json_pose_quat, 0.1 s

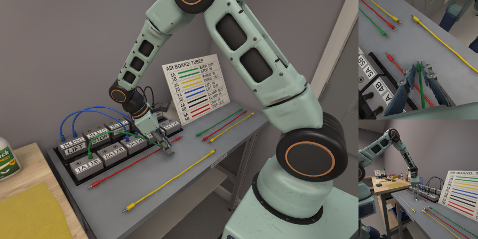R 435 -37 41, -30 -40 -86, -80 60 0, 20. Base. Camera 42 395 518, 53 -67 -52, -77 -64 4
{"arm": {"position": [0.435, -0.037, 0.041], "rotation": [0.233, 0.431, -0.864, 0.117], "gripper": 0.020}, "base": [0.000, 0.000, 0.000]}

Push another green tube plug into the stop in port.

{"arm": {"position": [0.436, -0.037, 0.035], "rotation": [0.232, 0.431, -0.864, 0.117]}}
